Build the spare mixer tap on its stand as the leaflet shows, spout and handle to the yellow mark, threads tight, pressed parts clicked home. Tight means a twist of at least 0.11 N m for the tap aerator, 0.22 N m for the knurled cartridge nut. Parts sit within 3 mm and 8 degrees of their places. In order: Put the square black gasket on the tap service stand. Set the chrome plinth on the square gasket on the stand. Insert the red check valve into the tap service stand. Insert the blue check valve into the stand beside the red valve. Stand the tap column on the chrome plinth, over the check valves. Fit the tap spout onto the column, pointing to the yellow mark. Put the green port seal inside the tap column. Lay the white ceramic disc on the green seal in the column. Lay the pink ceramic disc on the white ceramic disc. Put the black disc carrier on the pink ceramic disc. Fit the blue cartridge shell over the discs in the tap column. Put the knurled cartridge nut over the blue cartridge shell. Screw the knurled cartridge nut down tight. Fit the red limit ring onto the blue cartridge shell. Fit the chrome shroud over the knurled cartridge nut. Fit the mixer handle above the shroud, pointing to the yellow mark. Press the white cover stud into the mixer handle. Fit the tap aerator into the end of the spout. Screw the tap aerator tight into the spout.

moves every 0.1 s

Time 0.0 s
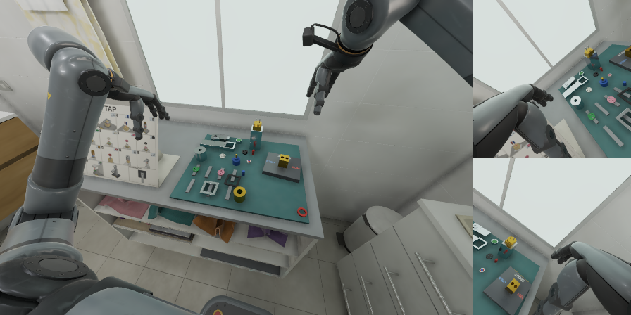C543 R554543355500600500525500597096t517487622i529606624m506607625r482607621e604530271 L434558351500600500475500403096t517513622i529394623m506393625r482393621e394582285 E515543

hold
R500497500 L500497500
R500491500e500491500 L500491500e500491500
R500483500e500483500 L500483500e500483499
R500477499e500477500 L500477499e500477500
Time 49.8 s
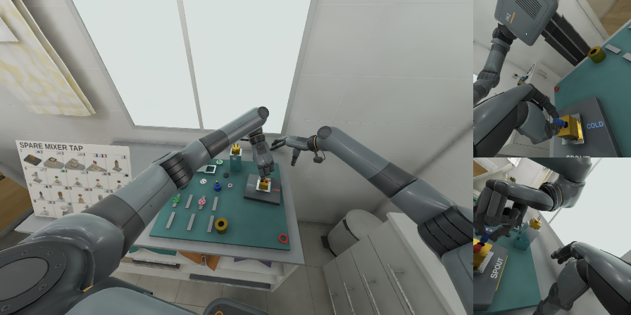C543 R552618381474594520426467559096t517487622i529606623m506607625r482607621e600569273 L526619353526596491481514597000t516464623i524443624m506455563r487458557e456573316 E515543

hold
Lt504489496r500499500
hold
hold
hold
hold
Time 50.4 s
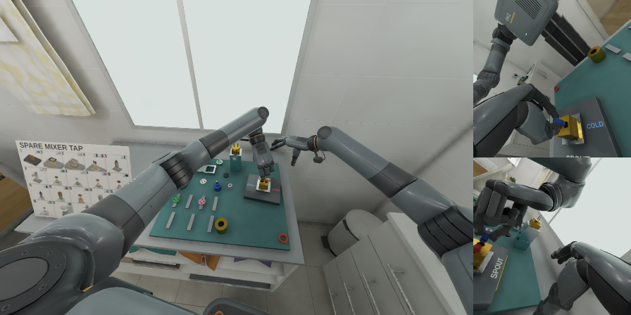C543 R552618381474594520426467559096t517487622i529606623m506607625r482607621e600569273 L526619353526596491481514597000t516464623i524443624m506455563r486457557e456573316 E515543

L500502499501500500500
L500503498502500500500
L500503499
hold
L500502500
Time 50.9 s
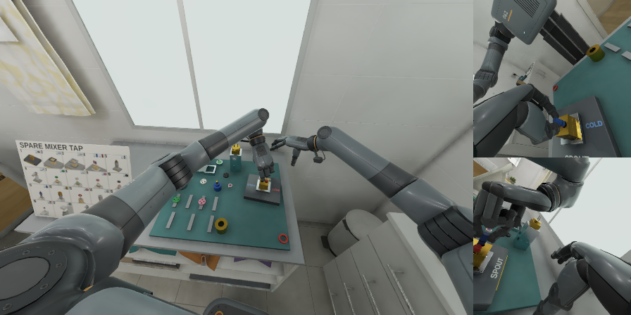C543 R552618381474594520426467559096t517487622i529606623m506607625r482607621e600569273 L526620353526596493481512597000t516464623i524443624m506455563r486457557e455574316 E515543

L500504500
L500505500
L500505500
L500505500
L500505499
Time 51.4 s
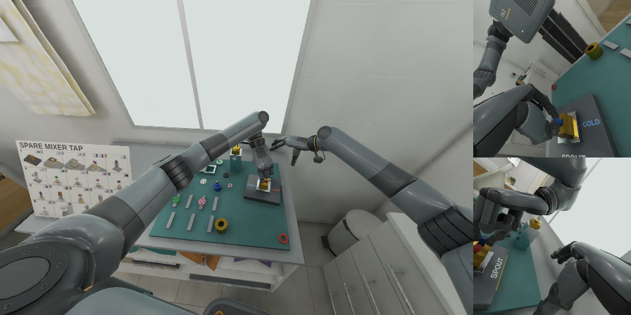C543 R552618381474594520426467559096t517487622i529606623m506607625r482607621e600569273 L526623353526596493481512597000t516464623i524443624m506455563r486457557e456575315 E515543

hold
hold
hold
L500499500t502495499i499505498
Lt500499500i500501500
L500499500t500501500i500499500
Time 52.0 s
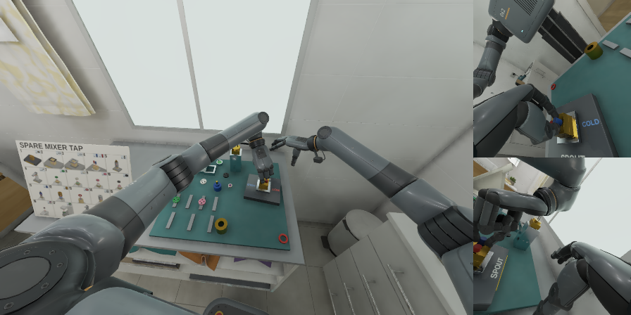C543 R552618381474594520426467559096t517487622i529606623m506607625r482607621e600569273 L526623353526596493481512597000t516465623i524443625m506455563r486457557e456575315 E515543

Lt500501500i500498500
Lt500502500i500498500
Lt500503500i500498500
Lt501505500i501495500m500501504r500501504
L500498500m500500506r500502506
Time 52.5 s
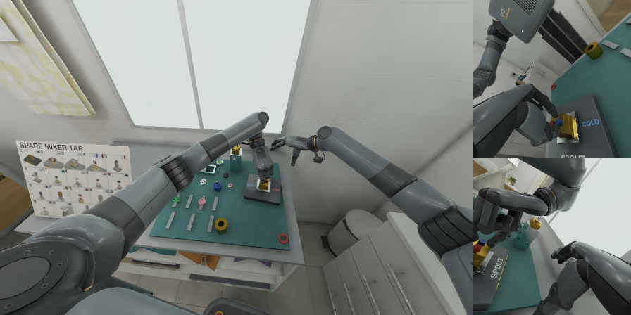C543 R552618381474594520426467559096t517487622i529606623m506607625r482607621e600569273 L526623353526596493481512597005t516469623i525439625m506455564r486458557e456575315 E515543

L499491501500499500500t501504500m500500506r500502507
L497484503500496501500i500498500m500500506r500501505
L491478510501488502500m500500505r500500504
L484475518501480504500m500501505
L478475524500473506500m500500503r500500502
